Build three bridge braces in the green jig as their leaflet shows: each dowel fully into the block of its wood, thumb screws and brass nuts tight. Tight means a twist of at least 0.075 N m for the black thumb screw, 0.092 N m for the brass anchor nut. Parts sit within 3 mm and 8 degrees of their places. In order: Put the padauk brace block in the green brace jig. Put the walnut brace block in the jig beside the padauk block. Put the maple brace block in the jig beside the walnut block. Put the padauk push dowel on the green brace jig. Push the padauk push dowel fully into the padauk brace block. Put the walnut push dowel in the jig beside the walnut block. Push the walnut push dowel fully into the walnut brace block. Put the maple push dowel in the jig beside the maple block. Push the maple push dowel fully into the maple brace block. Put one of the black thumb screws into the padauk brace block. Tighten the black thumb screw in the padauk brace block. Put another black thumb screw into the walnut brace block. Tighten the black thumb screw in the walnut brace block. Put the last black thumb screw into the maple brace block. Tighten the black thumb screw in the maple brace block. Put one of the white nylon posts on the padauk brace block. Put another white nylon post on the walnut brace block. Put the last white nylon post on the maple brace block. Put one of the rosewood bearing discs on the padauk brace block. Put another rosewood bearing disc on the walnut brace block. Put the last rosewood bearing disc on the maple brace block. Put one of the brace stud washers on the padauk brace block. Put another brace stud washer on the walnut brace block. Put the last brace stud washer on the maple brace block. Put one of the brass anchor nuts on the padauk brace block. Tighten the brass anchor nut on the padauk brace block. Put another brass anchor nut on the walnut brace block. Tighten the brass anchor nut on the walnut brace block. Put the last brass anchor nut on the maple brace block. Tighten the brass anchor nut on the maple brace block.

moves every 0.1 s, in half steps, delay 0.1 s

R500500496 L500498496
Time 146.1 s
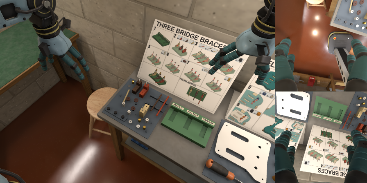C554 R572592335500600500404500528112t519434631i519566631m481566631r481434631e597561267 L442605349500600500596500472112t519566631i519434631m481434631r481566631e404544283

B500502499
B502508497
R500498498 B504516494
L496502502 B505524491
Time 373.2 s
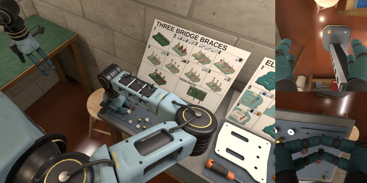C554 R482664344499600501408499539000t519494607i519506607m481510609r481490609e534594288 L401628377500600500585500447112t519566631i519434631m481434631r481566631e331545360

R665478466498448498500
R665484468500448498500
R665492468500448498500e513480417
R663498469500450498500
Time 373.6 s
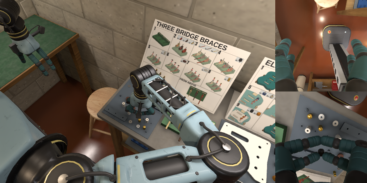C554 R509660339499600500401499510000t519494607i519506607m481510609r481490609e539591270 L401628376500600500585500447112t519566631i519434631m481434631r481566631e331545360

R651504471500454498500
R630514476500460498500
R598520481500468498500
R563524486500480498500
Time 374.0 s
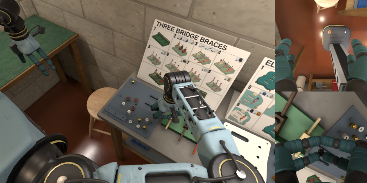C554 R533660334498600500401499484000t519494607i519506607m481510609r481490609e540589260 L401628376500600500585500447112t519566631i519434631m481434631r481566631e331545360

R535522492500488498500
hold
hold
hold
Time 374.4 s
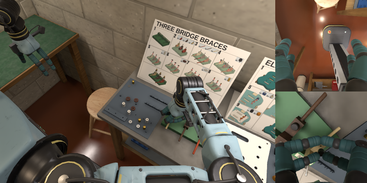C554 R542664333499600500403499475000t519494607i519506607m481510609r481490609e540590259 L401628376500600500585500447112t519566631i519434631m481434631r481566631e331545360

hold
hold
R498502498502502498500
R497506497
R497508497
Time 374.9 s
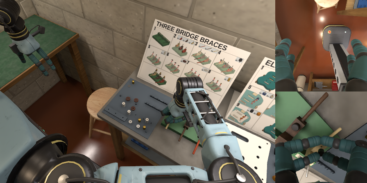C554 R542664333500600500403500475000t519494607i519506607m481510609r481490609e540590259 L401628376500600500585500447112t519566631i519434631m481434631r481566631e331545360

R497508497
R498510498
R498510498
R500510498
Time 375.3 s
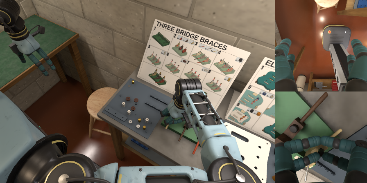C554 R542666333500600500403500475000t519494607i519506607m481510609r481490609e540590259 L401628376500600500585500447112t519566631i519434631m481434631r481566631e331545360

R500508498
hold
hold
hold
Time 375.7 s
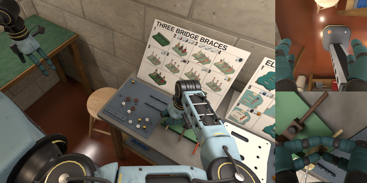C554 R542667333500600500403500475000t519494607i519506607m481510609r481490609e540591259 L401628376500600500585500447112t519566631i519434631m481434631r481566631e331545360

R498502498500510500500r500508494
R496502499500526500500i500496497
R489502498500562500500
R484502499500596500500m500492495
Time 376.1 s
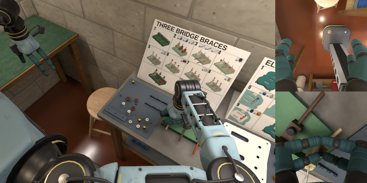C554 R541667333500600500401500483000t519494607i519506607m481510609r481490609e540591259 L401628376500600500585500447112t519566631i519434631m481434631r481566631e331545360

R480502502500620500500r500508495e500500508
R478502505500632500500t500502499e500498510
R481502508500636500500
R482502512498636500500
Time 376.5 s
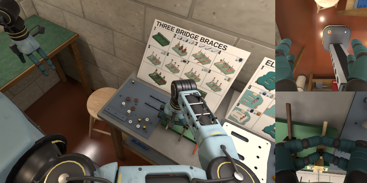C554 R538667333501600500412500547000t519494607i519506607m481510609r481490609e540591259 L401628376500600500585500447112t519566631i519434631m481434631r481566631e332545360

R486502513498626500500
R490502512500612502500
R494502510500586500500
R495502507500560500500m500493495r500507495
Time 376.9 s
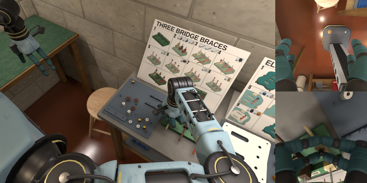C554 R536667336501600500462501592000t519494608i519506607m481510609r481490609e540592262 L401628376500600500585500447112t519566631i519434631m481434631r481566631e332545360

R497502503500536500500t500500499i500499498m500495496r500505496
R498502500t500496501i500503501m500499499r500501499
Rt500494502i500506502m500502500r500498500
Ri500506502m500503500r500497500
